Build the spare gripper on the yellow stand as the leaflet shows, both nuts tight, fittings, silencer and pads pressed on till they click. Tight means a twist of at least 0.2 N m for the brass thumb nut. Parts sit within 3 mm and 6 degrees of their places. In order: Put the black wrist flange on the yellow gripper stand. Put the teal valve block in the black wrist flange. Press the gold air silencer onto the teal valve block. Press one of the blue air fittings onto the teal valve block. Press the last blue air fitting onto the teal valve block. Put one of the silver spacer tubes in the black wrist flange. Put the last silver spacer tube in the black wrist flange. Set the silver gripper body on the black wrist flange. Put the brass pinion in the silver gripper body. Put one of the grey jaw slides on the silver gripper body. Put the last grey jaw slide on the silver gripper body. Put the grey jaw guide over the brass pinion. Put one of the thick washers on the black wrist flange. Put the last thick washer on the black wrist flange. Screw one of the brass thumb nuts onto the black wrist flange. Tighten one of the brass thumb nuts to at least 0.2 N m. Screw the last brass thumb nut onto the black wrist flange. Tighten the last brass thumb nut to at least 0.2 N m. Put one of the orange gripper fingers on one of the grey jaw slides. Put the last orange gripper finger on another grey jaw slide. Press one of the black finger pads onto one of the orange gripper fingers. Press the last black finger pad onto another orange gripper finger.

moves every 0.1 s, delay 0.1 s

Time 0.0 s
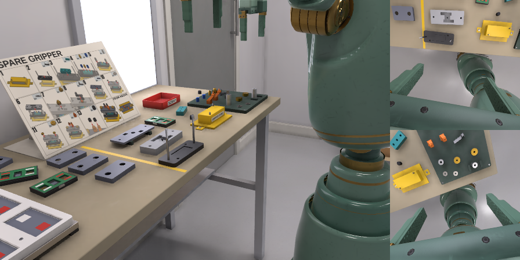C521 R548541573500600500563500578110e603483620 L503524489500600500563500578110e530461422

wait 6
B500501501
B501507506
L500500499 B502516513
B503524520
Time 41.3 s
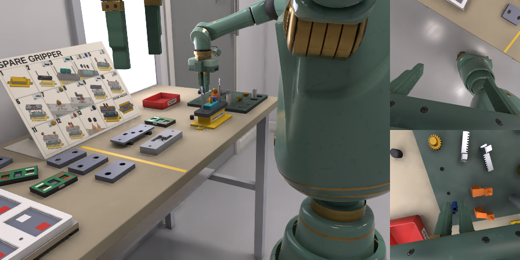C521 R504592598500600500586500449012e572515583 L477524383500600500526500596110e528461333

R499477452
R502479450
R503482449
R502484448
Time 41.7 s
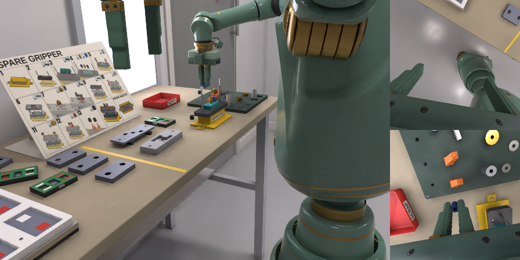C521 R505581575500600501586501449012e576513583 L477524383500600500526500596110e528461333

R500485446e488492500
R498487446
R497492447
R497499450
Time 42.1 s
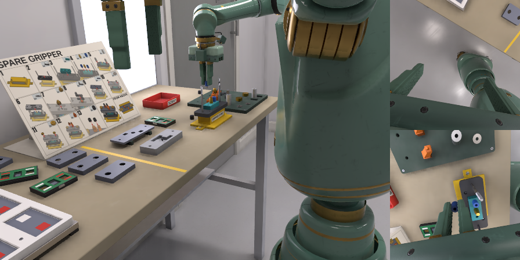C521 R506576554500600501586501449012e572510583 L477524383500600500526500596110e528461333

R498508461
R500515474
R501516487
R501513496
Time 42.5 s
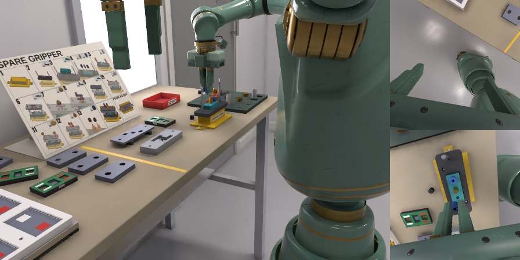C521 R506580537500600500586500449012e561511581 L477524383500600500526500596110e528461333

R501511500
R501509500
R500505500
hold
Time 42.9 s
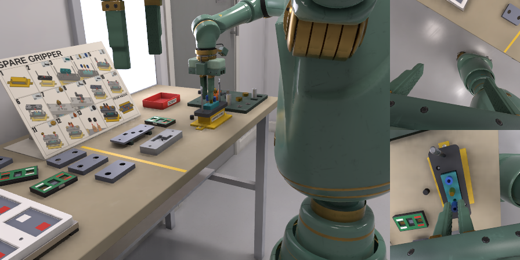C521 R506584536500600500586500449012e561513581 L477524383500600500526500596110e529461333

hold
R501499500
hold
R501500500
R501501500
R501503500
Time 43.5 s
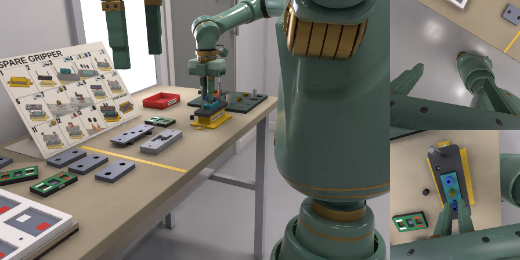C521 R506585537500600500586500449012e561513581 L477524383500600500526500596110e528461333

R501504500
R500503500
R500503499
R500503499
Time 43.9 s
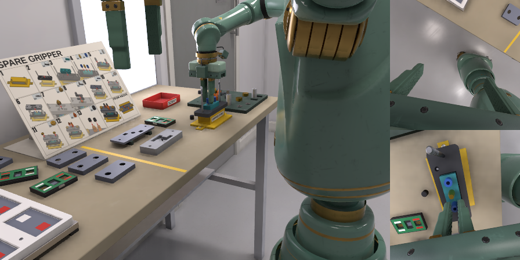C521 R506586537500600500586500449012e561514581 L477524383500600500526500596110e528461333

R500503500
R500504500
R501505501
R501504501
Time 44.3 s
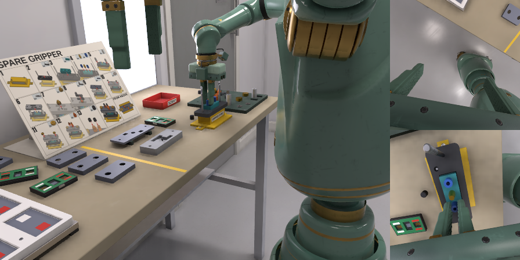C521 R506588537500600500586500449012e560514581 L477524383500600500526500596110e528461333

R501504501
R500500500
hold
hold
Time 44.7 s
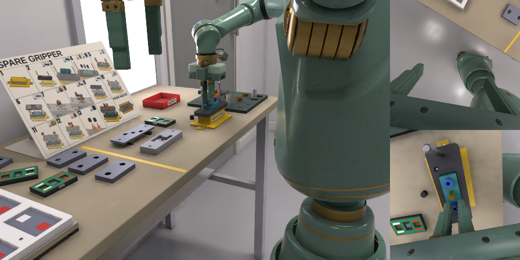C521 R506588537500600500586500449012e560514581 L477524383500600500526500596110e528461333

hold
hold
hold
R501500500500500500514
R501500500500500500506
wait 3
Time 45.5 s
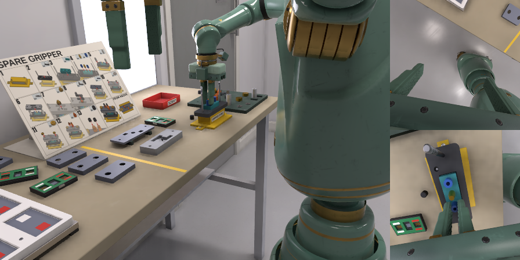C521 R506588537500600500586500449013e560514581 L477524383500600500526500596110e528461333

hold
hold
hold
R500491500
R500480501
